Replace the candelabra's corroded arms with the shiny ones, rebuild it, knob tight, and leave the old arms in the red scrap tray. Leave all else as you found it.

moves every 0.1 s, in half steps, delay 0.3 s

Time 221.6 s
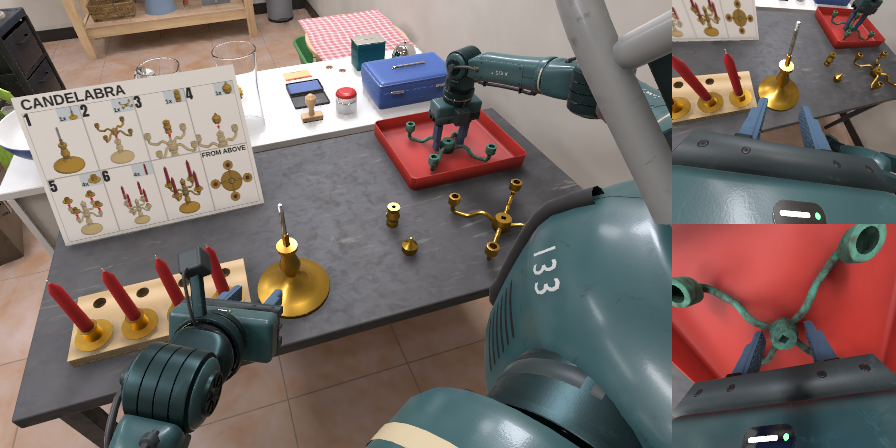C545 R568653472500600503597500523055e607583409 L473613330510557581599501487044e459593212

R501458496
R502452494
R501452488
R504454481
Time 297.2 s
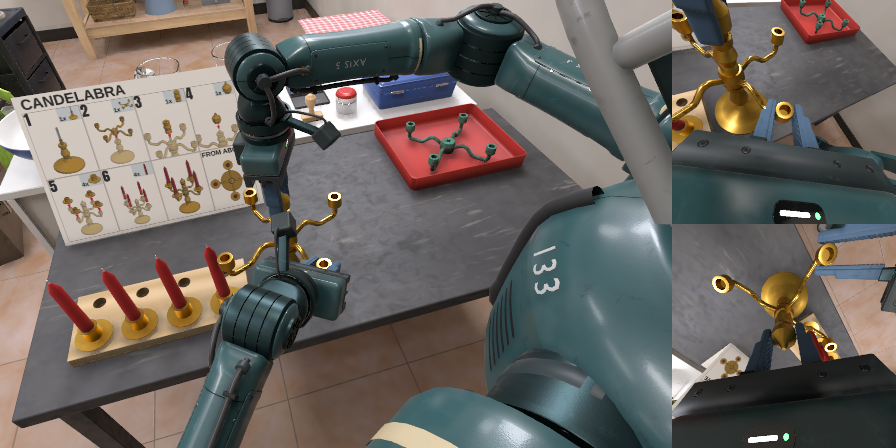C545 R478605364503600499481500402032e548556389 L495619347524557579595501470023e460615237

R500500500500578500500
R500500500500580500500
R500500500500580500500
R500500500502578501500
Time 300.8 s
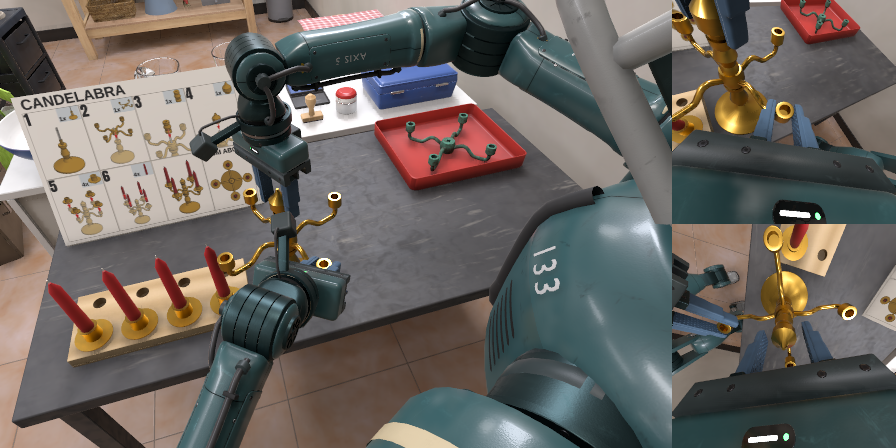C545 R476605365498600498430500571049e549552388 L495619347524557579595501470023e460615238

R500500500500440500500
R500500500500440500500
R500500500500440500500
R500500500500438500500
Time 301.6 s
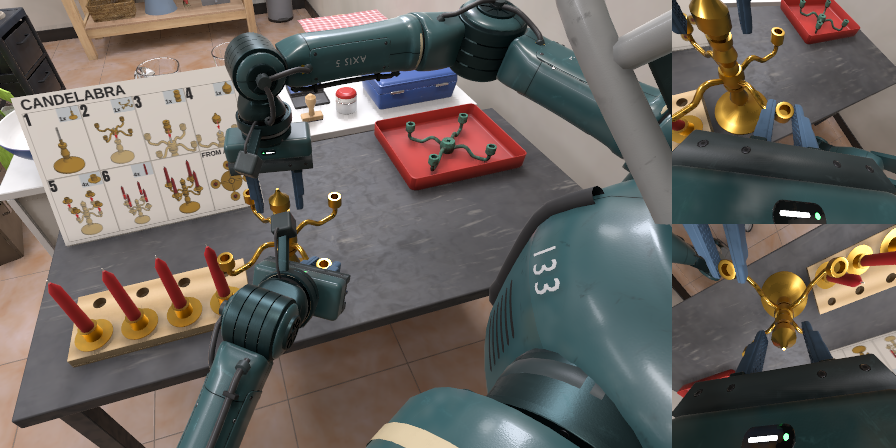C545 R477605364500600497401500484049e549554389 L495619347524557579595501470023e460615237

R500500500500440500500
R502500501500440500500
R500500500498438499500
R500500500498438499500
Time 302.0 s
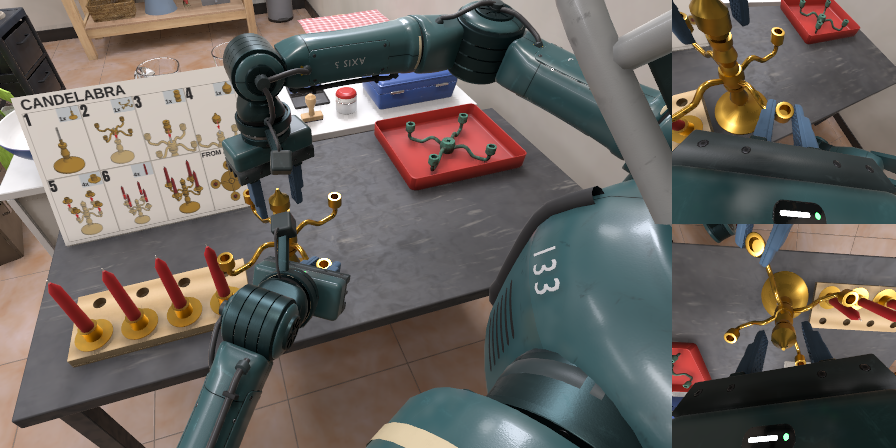C545 R477605364502600498419501442049e548555388 L495619347524557579595501470023e460615237

R500502500500440500500
R500502500500440500500
R500500500500440500500
R500500500500440500500
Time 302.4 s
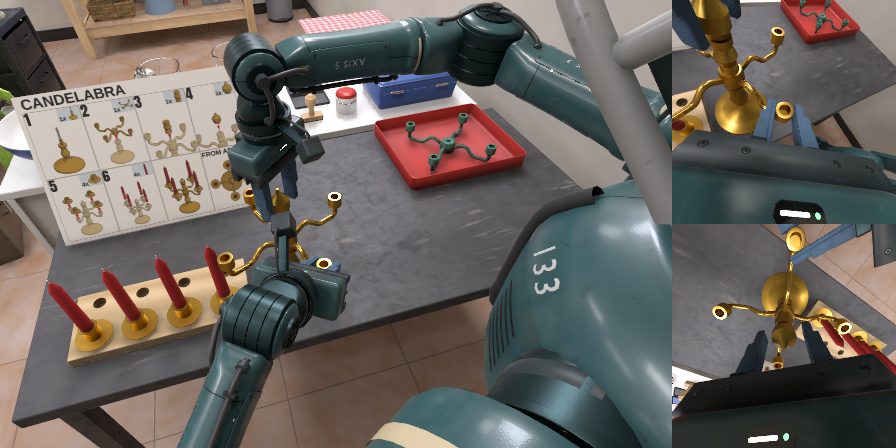C545 R478605364503600499449500414049e548556389 L495619347524557579595501470023e460615237

R498500499500440500500
R498500499500440500500
R500498500500438500500
R499500502500438500500
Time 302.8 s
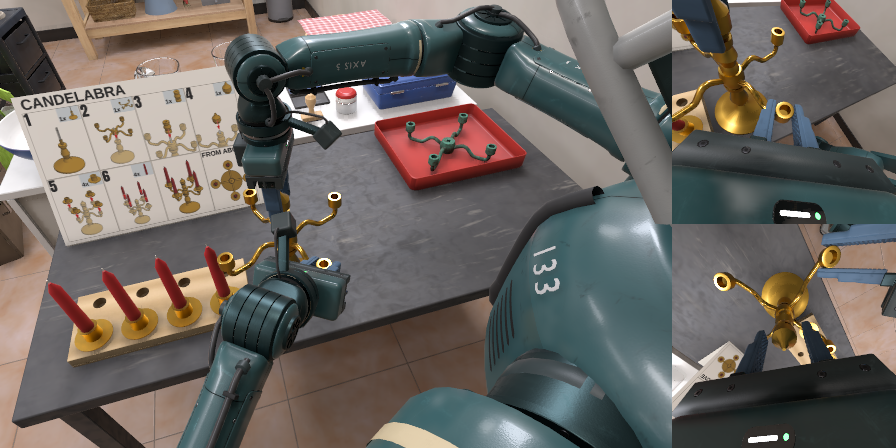C545 R478606364503600500492501400049e548557389 L495619347524557579595501470023e460615238

R499500502498440499500
R500500500498440499500
R500500500500448500500
R500500500500470500500
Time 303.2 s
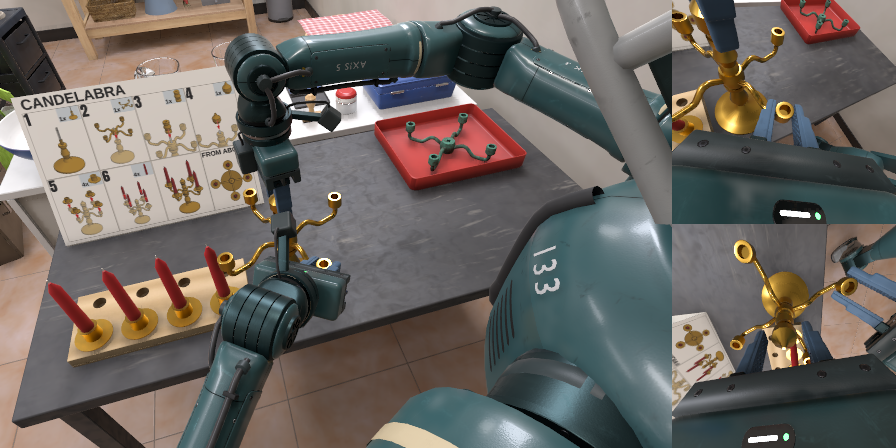C545 R478605365503600502538501408049e548558389 L495619347524557579595501470023e460615238

hold
hold
hold
hold
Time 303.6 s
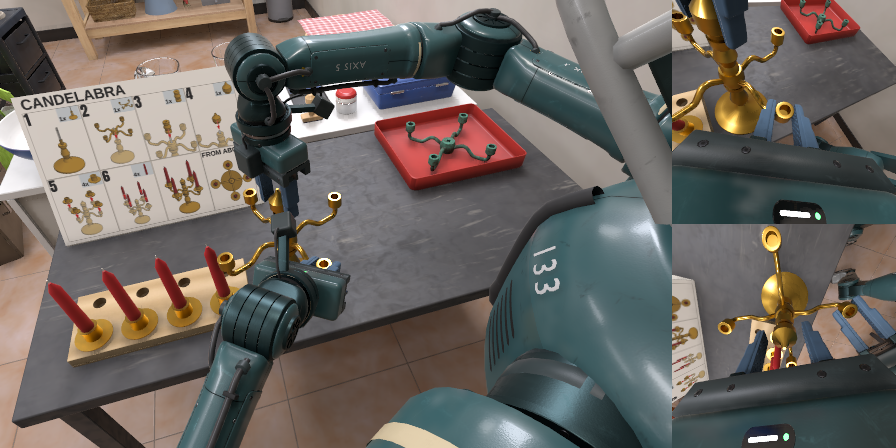C545 R478605365503600502569500427049e548558389 L495619347524557579595501470023e460615237

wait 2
R501500498500500500495
hold
R502500501500500500495
hold
R500500500500500500495
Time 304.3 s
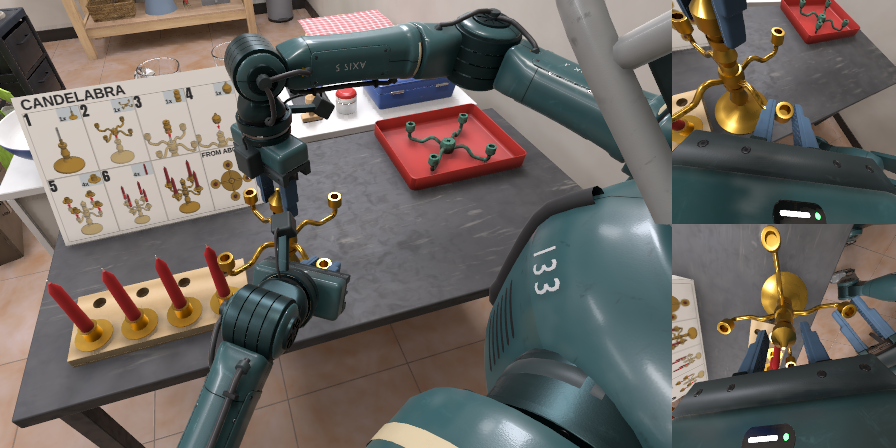C545 R479605365503600502569500427044e548558389 L495619347524557579595501470023e460615237

hold
R500500500500500500495
hold
R500500500500500500495
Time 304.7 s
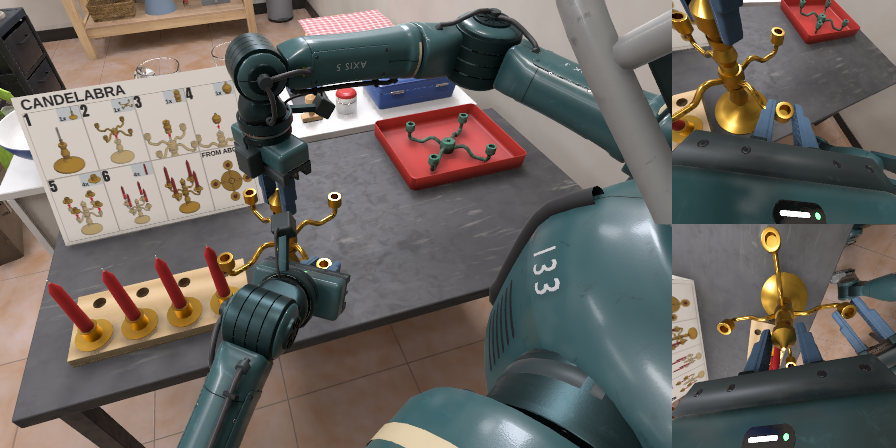C545 R479605365503600502569500427034e548558389 L495619347524557579595501470023e460615237

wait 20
R500500500500510500500
R500500500500540500500
R500500500500566500500
R500500500500576500500
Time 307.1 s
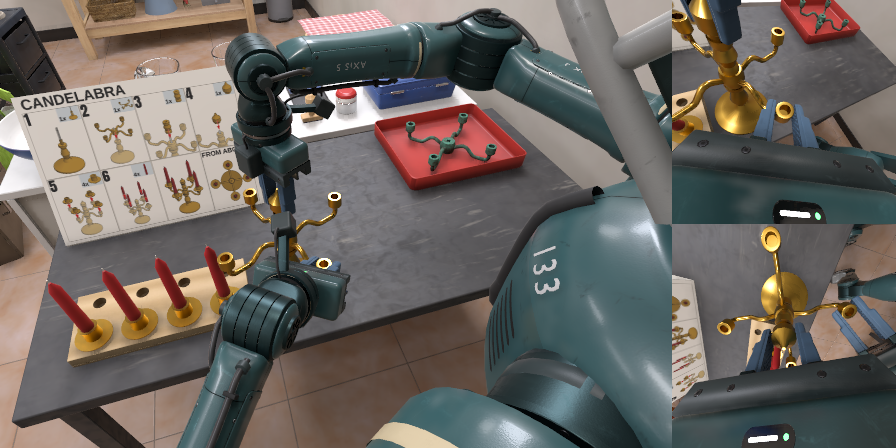C545 R479605365503600502568500427032e548558389 L495619347524557579595501470023e460615238

R500500500502578501500
R500500500502580501500
R500500500500580500500
R500500500500578500500
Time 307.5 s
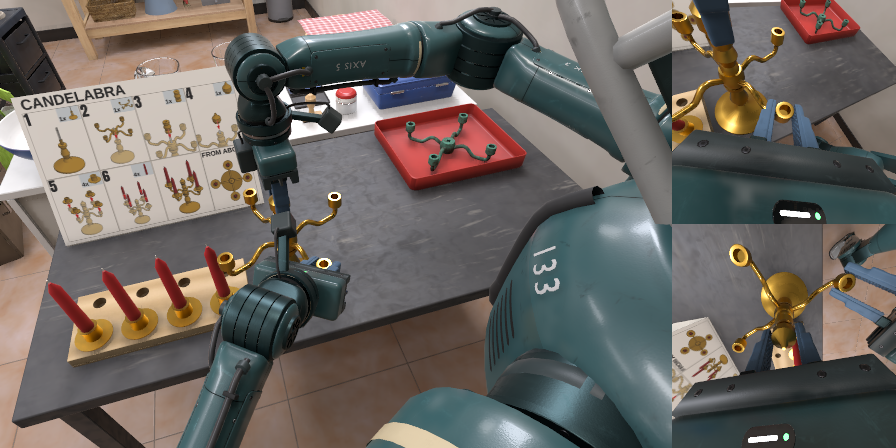C545 R478605365503600501525500403032e548558389 L495619347524557579595501470023e460615238

R500500500500578500500
R500500500500578500500
R500500500500578500500
R500500500500578500500
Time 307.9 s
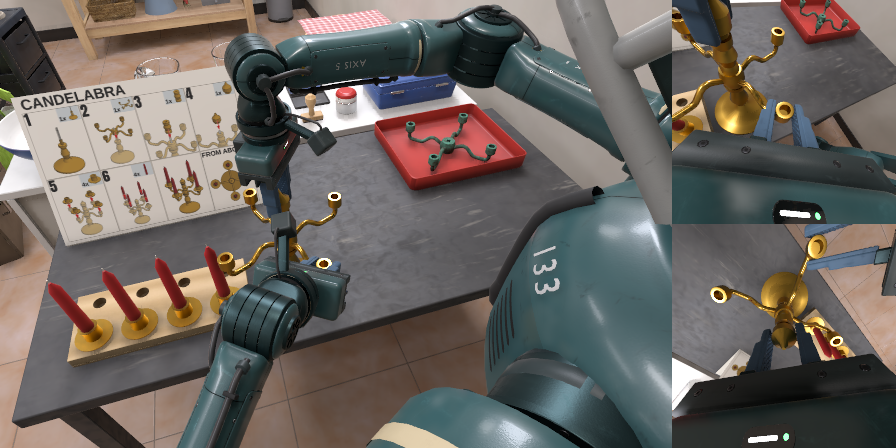C545 R478605364503600499466500406032e548557389 L495619347524557579595501470023e460615238

R500500500502578501500
R500500500502578501500
R500500500500578500500
R500500500500580500500
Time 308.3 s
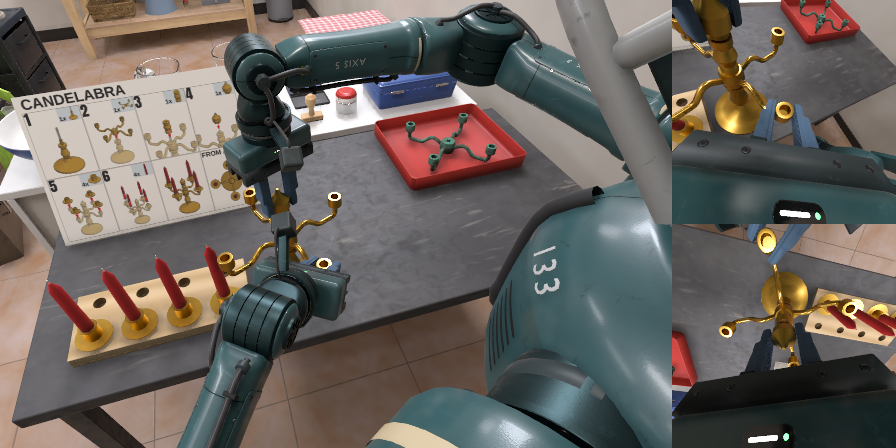C545 R477606364502600498419500441032e548556389 L495619347524557579595501470023e460615238

R500500500500580500500
R500500500500578500500
R500500500500578500500
R500500500500578500500
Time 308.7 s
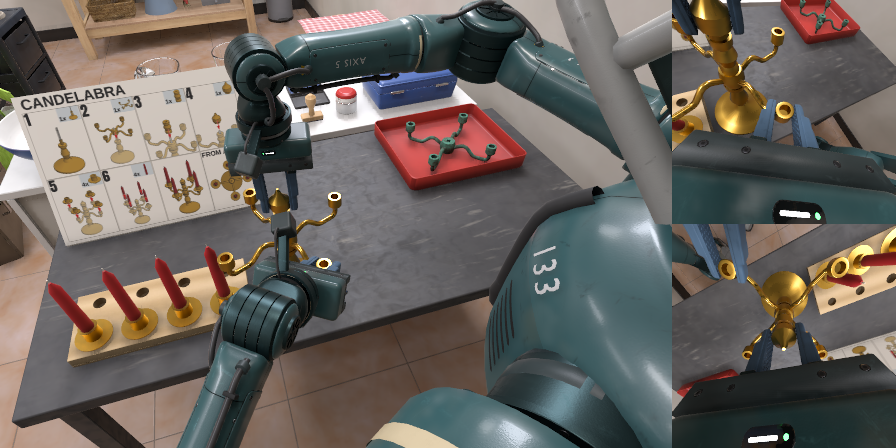C545 R477606364500600498401500490032e548555389 L495619347524557579595501470023e460615238

R500500500500578500500
R500500500500568500500
R500500500500538500500
R500500500500512500500
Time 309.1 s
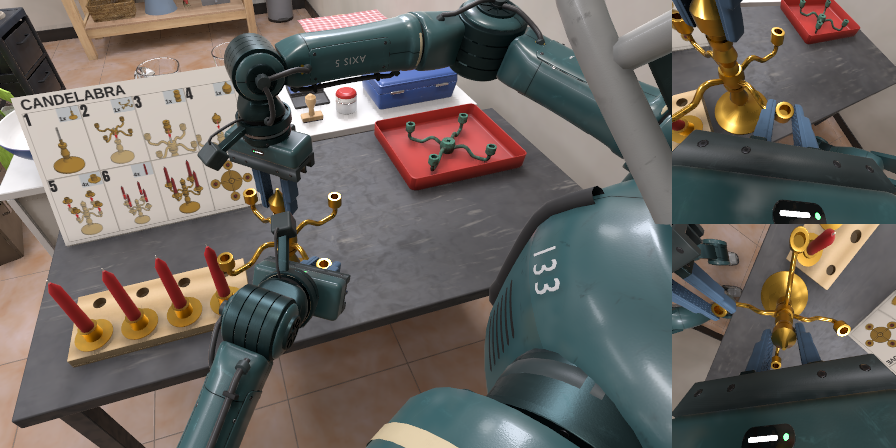C545 R476606365499600498416500554032e548554388 L495619347524557579595501470023e460615238

hold
hold
R500500500500500500517
hold
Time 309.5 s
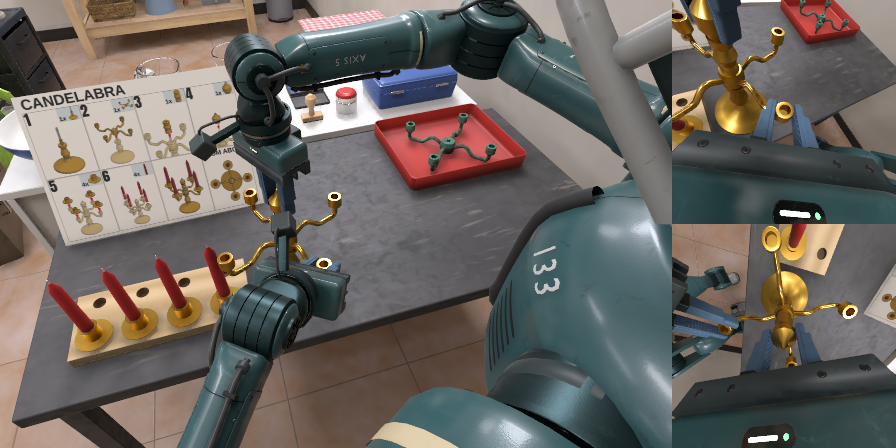C545 R476606365498600498432500573032e549553388 L495619347524557579595501470023e460615237

hold
hold
hold
hold
hold
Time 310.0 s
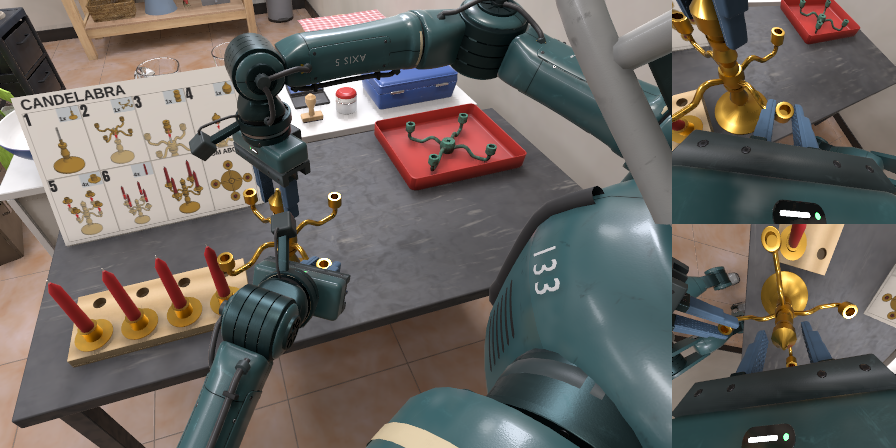C545 R476606365498600498432500573049e549553388 L495619347524557579595501470023e460615237

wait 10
R500500500500492500500
R500500500500470500500
R500500500500448500500
R500500500500440500500
R500500500500440500500
R500500500500440500500
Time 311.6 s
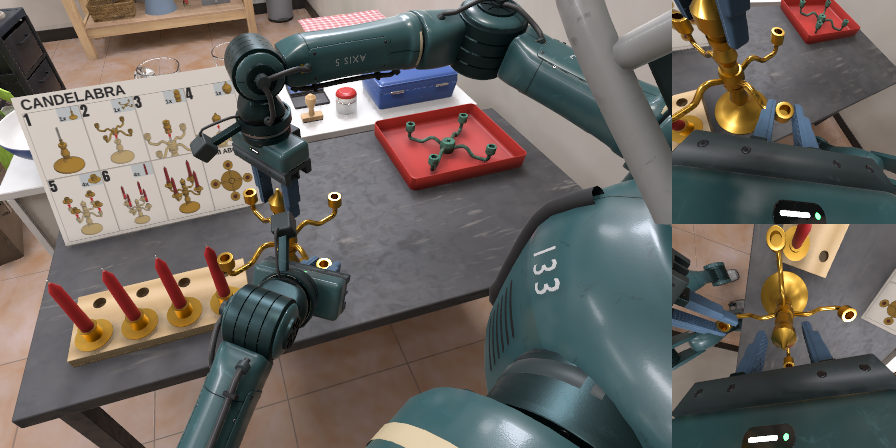C545 R476606365498600498425500566049e549554388 L495619347524557579595501470023e460615238

R500500500500440500500
R500500500500438500500
R500500500500438500500
R500500500500440500500
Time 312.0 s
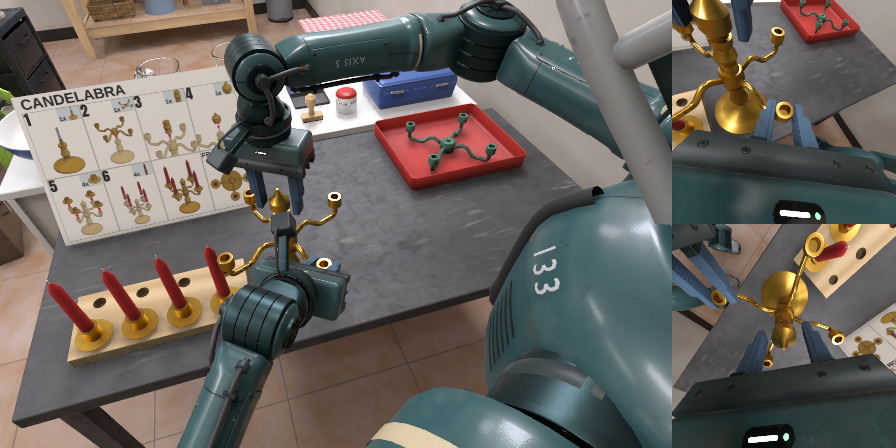C545 R476606365499600498405500531049e548555388 L495619347524557579595501470023e460615237

R500500500500440500500
R500500500500440500500
R500500500500440500500
R500500500501440498500
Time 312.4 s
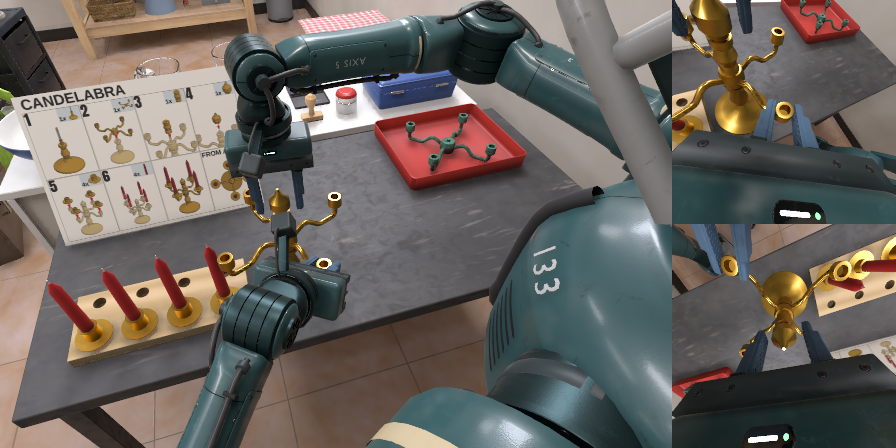C545 R477606364501600498401500484049e548555389 L495619347524557579595501470023e460615237

R500500500501438498500
R500500500500438500500
R500500500498440499500
R500500500498440499500
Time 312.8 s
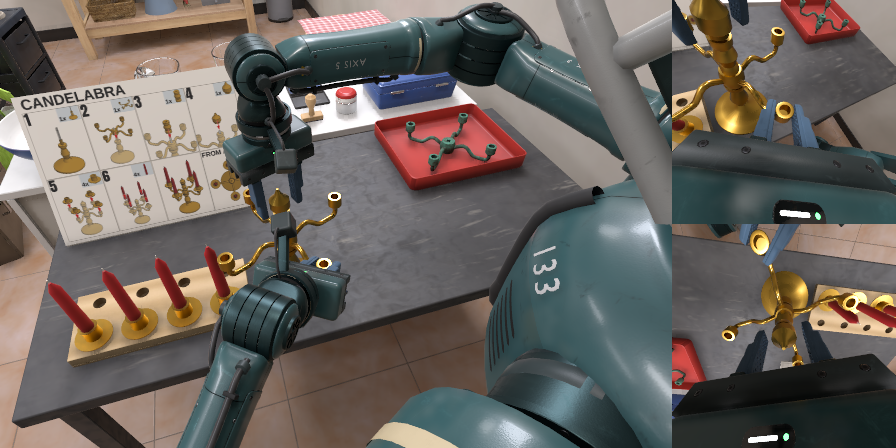C545 R477606364502600499422501437049e548556389 L495619347524557579595501470023e460615237

R500500500500440500500
R500500500500440500500
R500500500500440500500
R500500500500440500500
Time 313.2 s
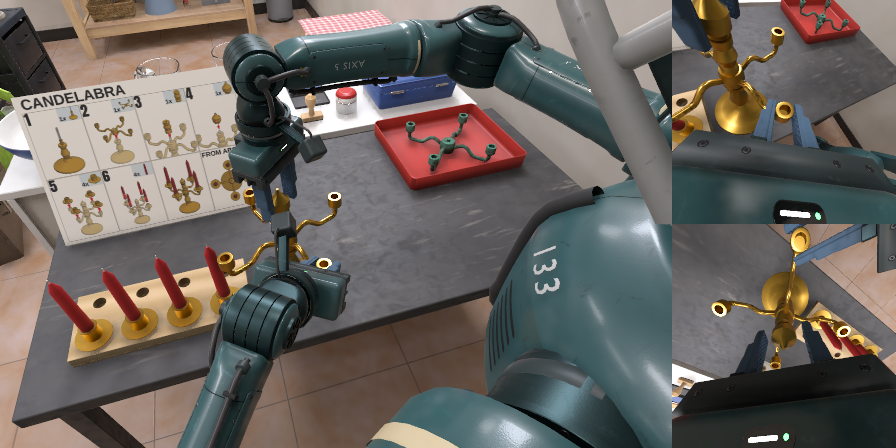C545 R478606364503600499459501409049e548557388 L495619347524557579595501470023e460615237

R500500500500440500500
R500500500500438500500
R499500502500438500500
R499500502498440499500
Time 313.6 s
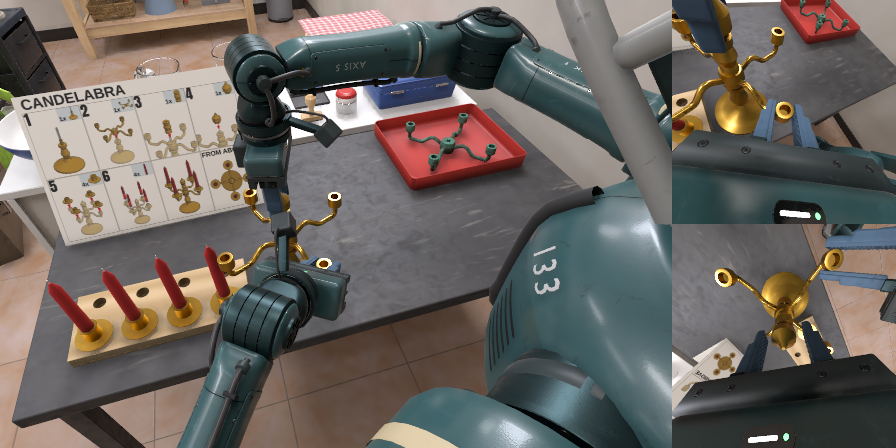C545 R478606364503600501503501400049e548558389 L495619347524557579595501470023e460615237

R500500500498440499500
R501500498500446500500
R500500500500470500500
hold
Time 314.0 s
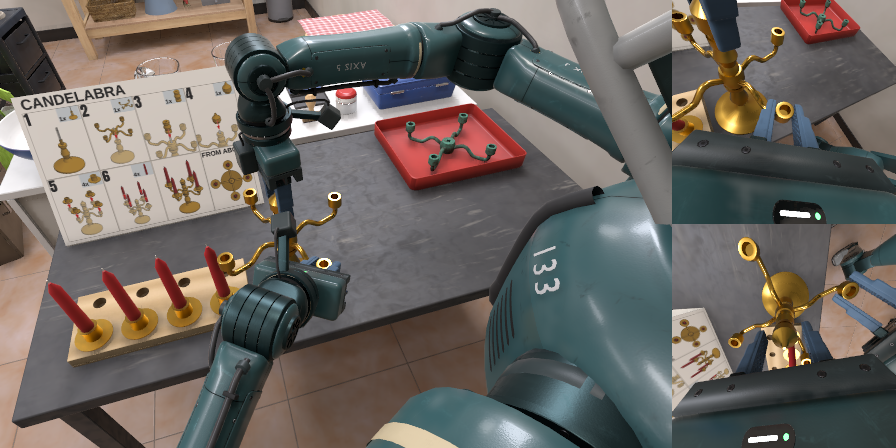C545 R478605365503600502548500412049e548558389 L495619347524557579595501470023e460615237

hold
hold
R501500498
hold
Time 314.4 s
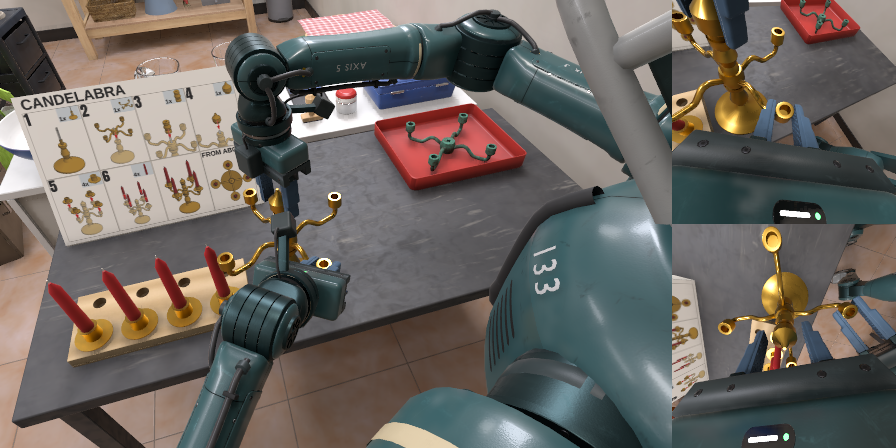C545 R478605365502600502568500427049e548559389 L495619347524557579595501470023e460615237

R500500500
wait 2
R500500500500500500495
hold
R500500500500500500495
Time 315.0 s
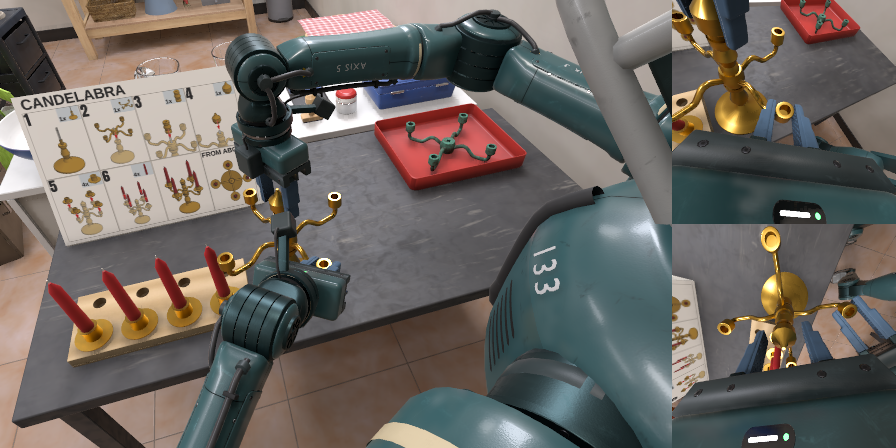C545 R479606365502600502568500427049e548559389 L495619347524557579595501470023e460615238

hold
R500500500500500500495
hold
R500500500500500500495
